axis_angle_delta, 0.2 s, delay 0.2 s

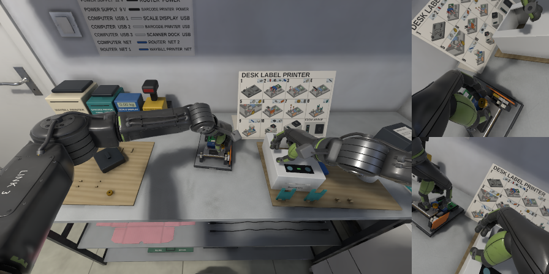R 462 -231 971, 23 26 -94, 96 8 26, 29, tips 15 25 125, 23 69 125, 6 69 125, -10 40 66, -22 39 59. L 547 -63 912, 2 -1 -100, -81 59 -2, 23, tips 16 -28 125, 24 -66 126, 6 -66 126, -10 -40 62, -21 -40 57. Base. Head 0 43. Camera 105 -2 1380, 72 0 -69, 0 -100 0

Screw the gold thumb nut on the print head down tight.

right position: 0.0 0.0 0.0; thumb: 0.0 0.0 0.0; index: 0.0 0.0 0.0; middle: 0.0 -0.1 0.0; ring: 0.0 0.0 0.0; little: 0.0 0.0 0.0
left position: 0.1 -0.1 0.1; rotation: 0.00 0.00 1.00 47.0; gripper: 2.3; thumb: -0.1 0.0 0.0; index: 0.0 0.1 0.0; middle: 0.0 0.1 0.0; ring: 0.0 0.0 0.3; little: 0.0 0.1 0.3
base: 0.0 0.0 0.0
